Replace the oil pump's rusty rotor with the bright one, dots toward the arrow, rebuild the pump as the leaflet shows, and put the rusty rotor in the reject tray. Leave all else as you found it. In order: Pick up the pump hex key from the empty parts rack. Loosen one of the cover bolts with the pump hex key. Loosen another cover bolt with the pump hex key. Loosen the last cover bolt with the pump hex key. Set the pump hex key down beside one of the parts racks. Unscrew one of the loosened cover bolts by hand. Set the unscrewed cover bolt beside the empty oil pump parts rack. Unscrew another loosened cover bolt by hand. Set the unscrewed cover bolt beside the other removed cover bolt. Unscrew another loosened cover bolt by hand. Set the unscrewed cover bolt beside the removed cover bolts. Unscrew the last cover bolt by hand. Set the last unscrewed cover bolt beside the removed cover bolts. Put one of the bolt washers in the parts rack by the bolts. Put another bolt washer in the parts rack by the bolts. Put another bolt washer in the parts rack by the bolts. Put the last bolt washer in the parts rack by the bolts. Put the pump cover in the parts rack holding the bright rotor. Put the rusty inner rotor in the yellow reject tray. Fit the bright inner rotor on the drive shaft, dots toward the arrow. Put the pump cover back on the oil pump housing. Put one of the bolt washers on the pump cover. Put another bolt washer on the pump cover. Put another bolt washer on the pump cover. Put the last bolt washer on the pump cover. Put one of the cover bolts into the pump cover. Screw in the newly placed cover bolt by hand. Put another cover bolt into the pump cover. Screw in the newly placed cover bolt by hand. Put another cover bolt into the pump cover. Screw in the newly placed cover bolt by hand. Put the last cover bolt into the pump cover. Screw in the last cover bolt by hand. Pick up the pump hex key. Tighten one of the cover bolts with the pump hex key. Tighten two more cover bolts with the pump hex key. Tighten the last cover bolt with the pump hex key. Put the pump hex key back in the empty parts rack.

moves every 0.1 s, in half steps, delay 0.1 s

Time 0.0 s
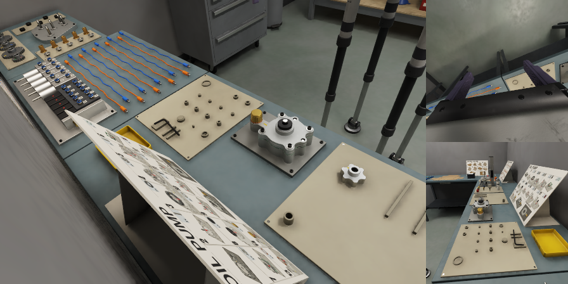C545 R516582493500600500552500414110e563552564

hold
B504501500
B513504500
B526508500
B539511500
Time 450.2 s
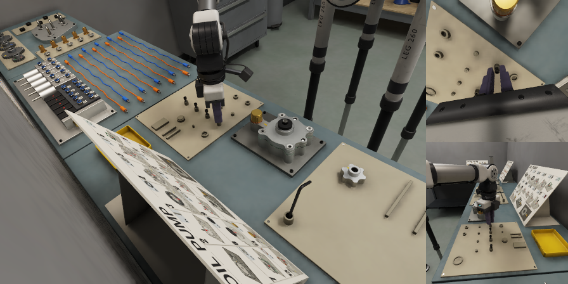C545 R489626399500600500502500400021e498559488

hold
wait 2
R500480500
R502462496
R519456481
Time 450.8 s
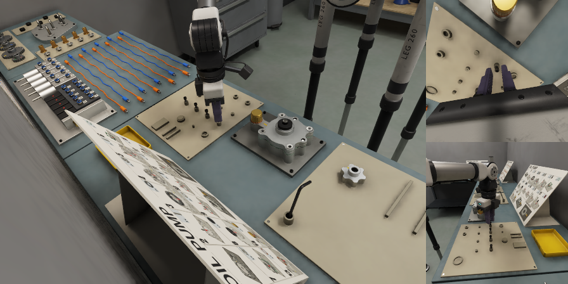C545 R489623399500600500502500400021e498558489

R541460464
R560468450
R572474441
R574480435
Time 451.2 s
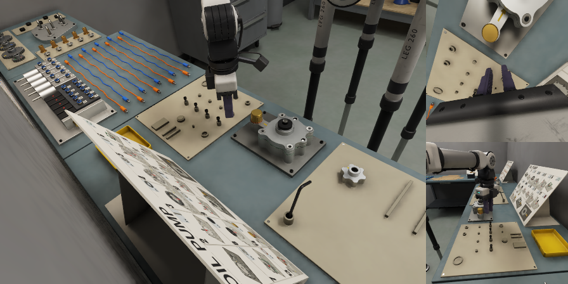C545 R499615390500600500502500400021e496553482

R572486437
R564498446
R551508458
R529522475
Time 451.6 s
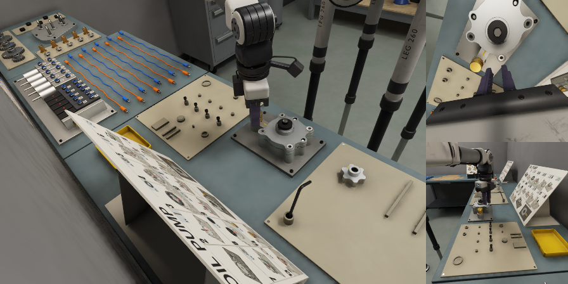C545 R513614377500600500502500400021e492550467

R512530492
R502520500
R500506500500500500500
hold
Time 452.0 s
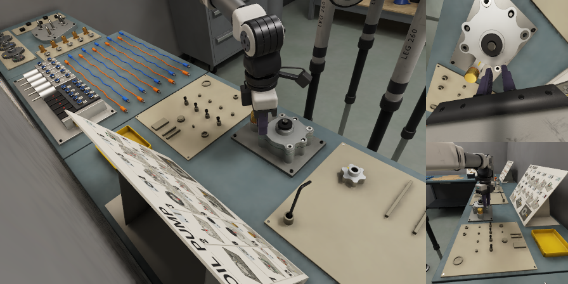C545 R516618376500600500502500400021e491552462

R500500500
hold
R500502500
R502504498
R502506498
R502506498
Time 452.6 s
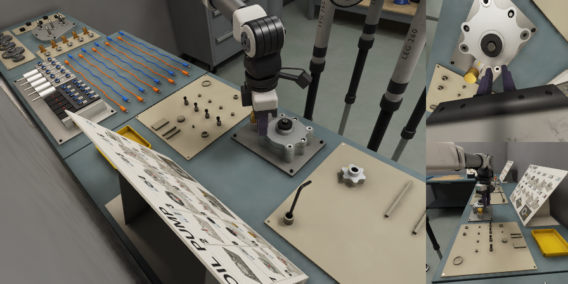C545 R516618375500600500502500400021e491552462

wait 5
R500502500
hold
R500504500
hold
hold
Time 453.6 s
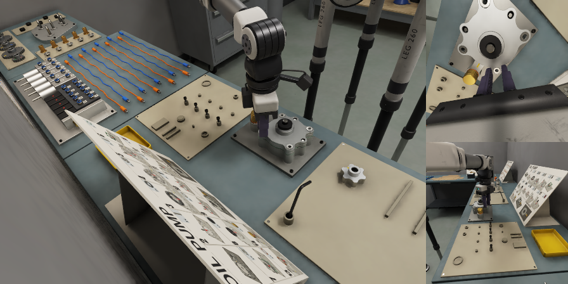C545 R516619375500600500502500400021e491553462

R500504500500500500497
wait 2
R500504500500500500497
hold
R500504500500500500497
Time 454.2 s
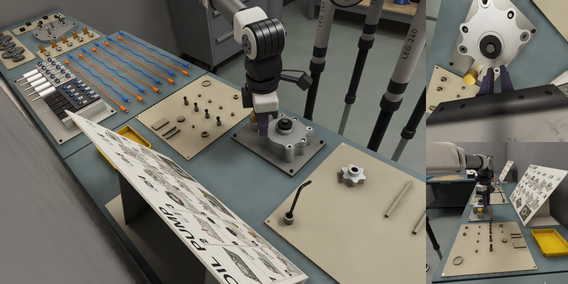C545 R516619375500600500502500400015e491553462

hold
hold
hold
hold
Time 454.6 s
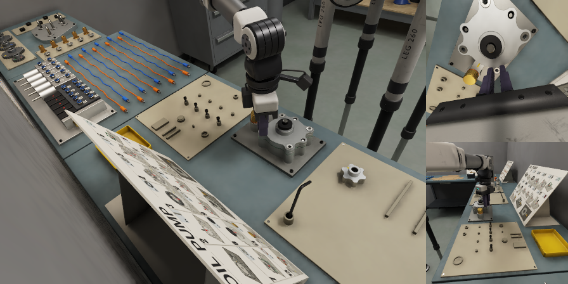C545 R516619375500600500502500400014e491553462

R500500500
R500498500
R500494500
R500490500
R500486500
R500482500
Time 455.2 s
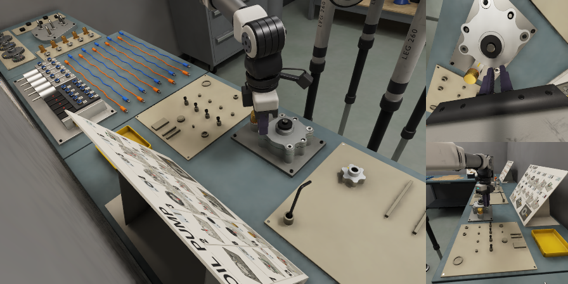C545 R516618375500600500502500400014e491552462

R498484498
R498490498
hold
R500498500
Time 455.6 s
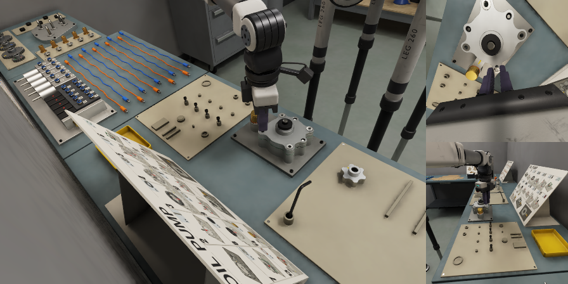C545 R516615375500600500502500400014e492550462

hold
hold
R494500512
R485500527
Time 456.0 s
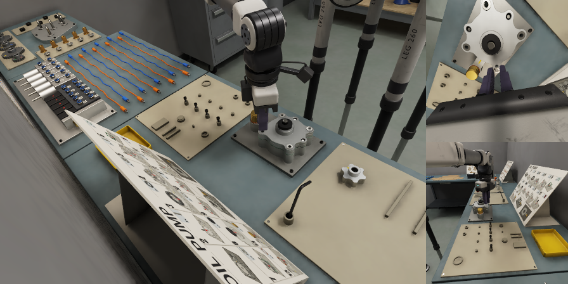C545 R516615375500600500502500400014e492550462

R476500543
R470498553
R466498561
R464500563
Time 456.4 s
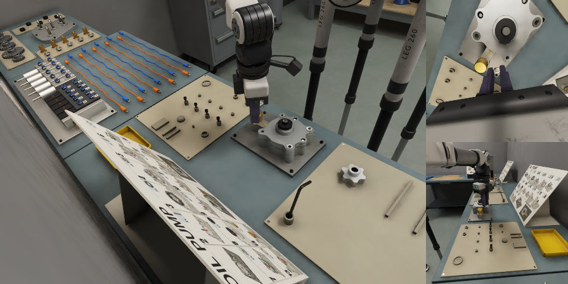C545 R511614383500600500502500400014e493550472

R466508563
R468518563
R470530563
R472538559
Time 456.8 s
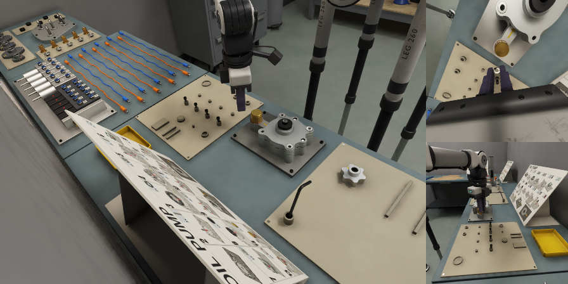C545 R504616397500600500502500400014e498552488

R478540547
R483540533502500500500
R491536516
R496530504
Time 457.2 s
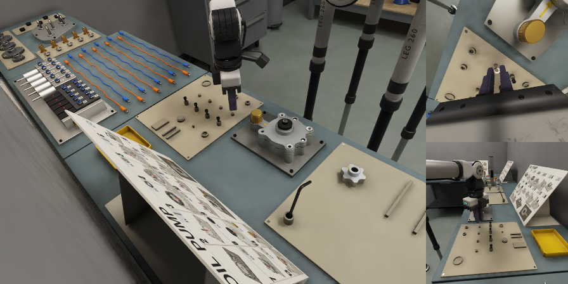C545 R499625408500600500502500400014e503556498

R500516500
hold
R500500500
hold
hold
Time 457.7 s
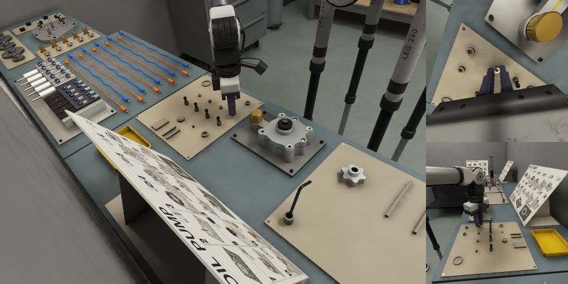C545 R498629408500600501502501400014e503558498

R500502498
R502506498
hold
R500504500
hold
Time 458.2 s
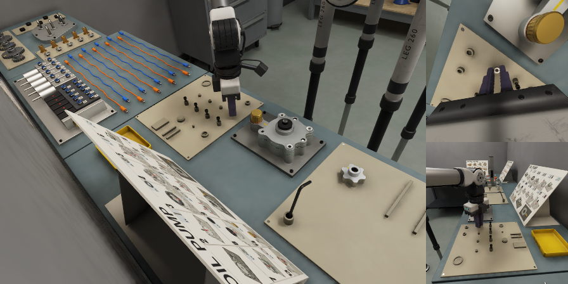C545 R499630408500600501502501400014e502558497

R500502500
hold
hold
hold
